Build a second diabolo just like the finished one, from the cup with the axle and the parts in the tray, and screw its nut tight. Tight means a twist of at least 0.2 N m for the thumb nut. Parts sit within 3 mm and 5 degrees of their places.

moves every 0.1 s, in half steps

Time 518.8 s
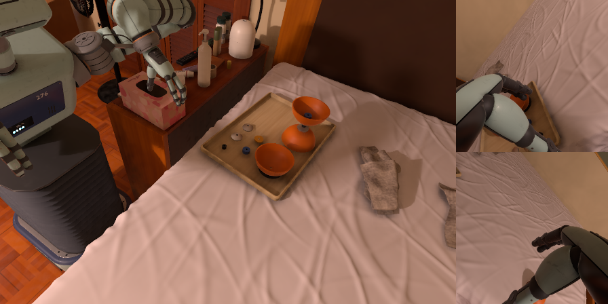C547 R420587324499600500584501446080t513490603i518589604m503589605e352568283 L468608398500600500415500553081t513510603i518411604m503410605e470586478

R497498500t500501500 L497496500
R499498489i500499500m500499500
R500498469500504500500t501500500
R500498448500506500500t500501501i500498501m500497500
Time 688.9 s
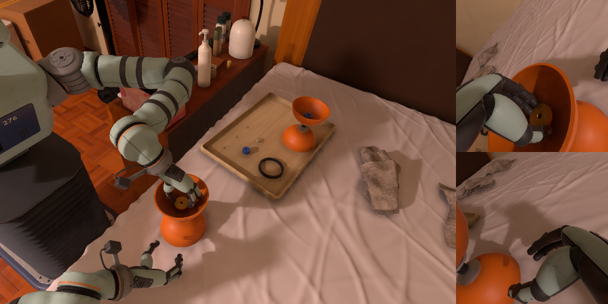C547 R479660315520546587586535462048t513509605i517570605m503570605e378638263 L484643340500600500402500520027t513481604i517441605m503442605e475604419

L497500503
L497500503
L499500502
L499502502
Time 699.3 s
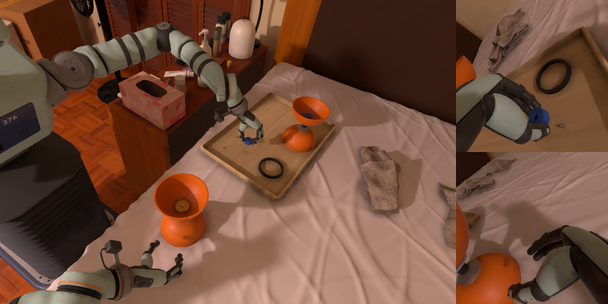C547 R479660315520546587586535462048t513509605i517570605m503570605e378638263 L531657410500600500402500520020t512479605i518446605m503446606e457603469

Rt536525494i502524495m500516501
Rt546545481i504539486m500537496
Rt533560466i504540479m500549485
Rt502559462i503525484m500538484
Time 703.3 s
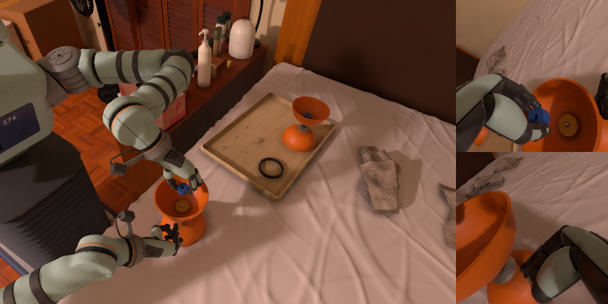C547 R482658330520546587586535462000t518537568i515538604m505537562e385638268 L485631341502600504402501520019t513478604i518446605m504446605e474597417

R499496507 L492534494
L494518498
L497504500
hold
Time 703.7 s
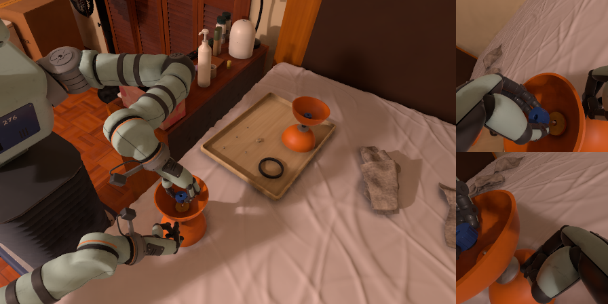C547 R482658331520546587586535462000t518537568i515538604m505537562e385638269 L484637340501600504402501520019t513478604i518446605m504446605e474600416

hold
hold
Lt502490498
R497496503
hold
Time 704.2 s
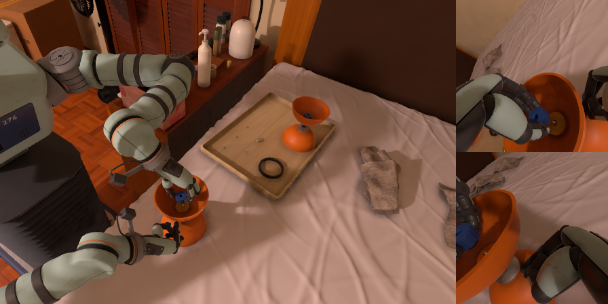C547 R482658331520546587586535462000t518537568i515538604m505537562e385638269 L484637340501600504402500520019t513478604i518446605m504446605e474600416

Lt501491498i499505499
Lt501493498i499504499m500503499
hold
hold
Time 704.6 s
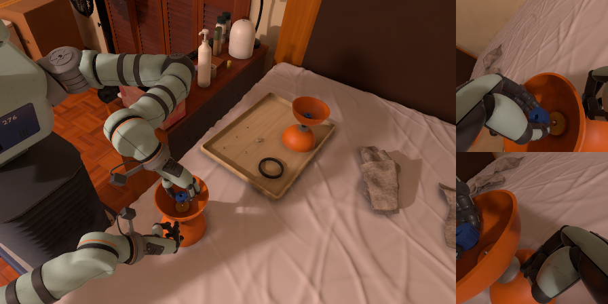C547 R482658331520546587586535462000t518537568i515538604m505537562e386638269 L484637340501600504402500520020t514478604i518446605m504446605e475600416

R497500500
R497504500
R497504503 L497496500
R497504503
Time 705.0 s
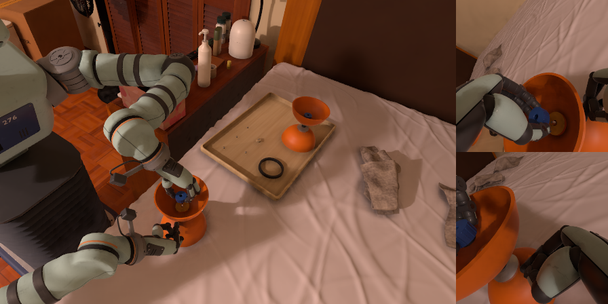C547 R482659332520546587586535462000t518537568i515538604m505537562e385638269 L484637340501600504402500520020t514478604i518446605m504446605e474600416

hold
R497500500
R497502500
hold
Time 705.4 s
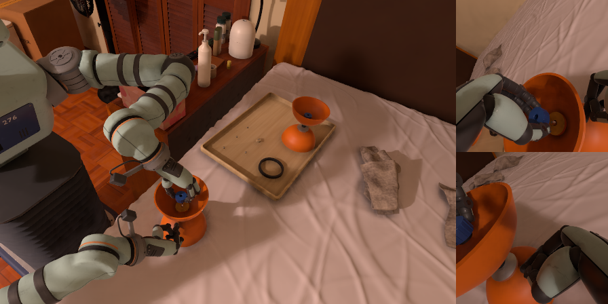C547 R482660331520546587586535462000t518537568i515538604m505537562e385639269 L484637340501600504402500520020t514478604i518446605m504446605e474600416

hold
R497500500i499504501
hold
R497502500i499505502 Lt499493499
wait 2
R497502503i499504501 L499500502
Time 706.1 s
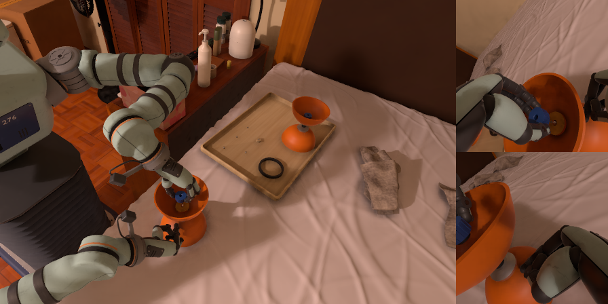C547 R482660331520546587586535462000t518537568i515538604m505537562e385639269 L484637340501600504402500520020t513479605i518446605m504446605e474600416

L499506502499500502500
L500510503
Ri499507502 L502512501497500500500
L500510503
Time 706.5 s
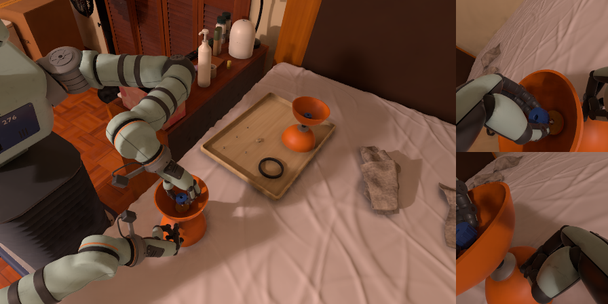C547 R482660331520546587586535462000t518537567i515537603m505537562e385639269 L484640340501600503402500520020t513479605i518446605m504446605e475602417

Ri499508503 L500508503497500500500
hold
Ri499507502
hold
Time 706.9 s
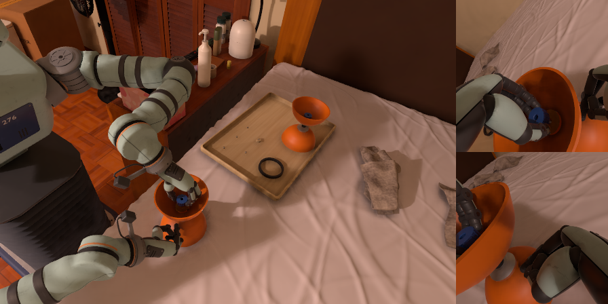C547 R482660331520546587586535462000t518537567i515538604m505537562e385639269 L484641340500600502402500520020t513479605i518446605m504446605e475604418

Ri498508502
hold
Ri498509503
Ri498507503
Ri498511503 L498500499
Ri498508502
